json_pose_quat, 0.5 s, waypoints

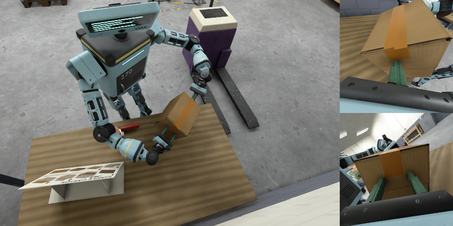R 518 -111 171, -14 99 -6, 87 9 -48, 59. L 489 162 172, 8 -85 -53, -100 -9 0, 0. Base. Camera 761 -508 1115, -30 45 -84, 78 62 5
{"right": {"position": [0.518, -0.111, 0.171], "rotation": [0.614, -0.598, -0.412, -0.309], "gripper": 0.059}, "left": {"position": [0.489, 0.162, 0.172], "rotation": [0.328, 0.647, -0.588, 0.357], "gripper": 0.000}, "base": [0.000, 0.000, 0.000]}

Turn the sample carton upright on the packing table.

{"right": {"position": [0.516, -0.106, 0.172], "rotation": [0.672, -0.654, -0.291, -0.190]}, "left": {"position": [0.489, 0.156, 0.174], "rotation": [0.331, 0.644, -0.588, 0.359]}}
